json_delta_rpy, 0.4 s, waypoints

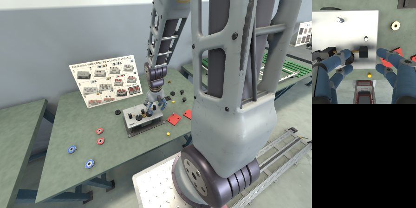R 633 -3 115, 1 -1 -100, 1 -100 1, 51, tips 19 -33 146, 18 33 147, -18 33 146, -18 -33 146. Base. Head -24 48. Camera 268 158 593, 61 -27 -74, -41 -91 0

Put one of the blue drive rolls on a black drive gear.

{"arm": {"position": {"x": -2.5, "y": 6.6, "z": 20.0}, "rotation": {"roll": 0.0, "pitch": 0.0, "yaw": -0.4}, "grip": 0.41, "thumb": {"thumb_x": 0.0, "thumb_y": -0.7, "thumb_z": 0.0}, "index": {"index_x": 0.0, "index_y": 0.2, "index_z": 0.0}, "middle": {"middle_x": 0.0, "middle_y": 0.4, "middle_z": 0.1}, "ring": {"ring_x": 0.0, "ring_y": -0.4, "ring_z": 0.1}}, "base": {"forward": 0.0, "left": 0.1, "turn_left": 0.0}, "head": {"pan": -0.1, "tilt": 0.0}}
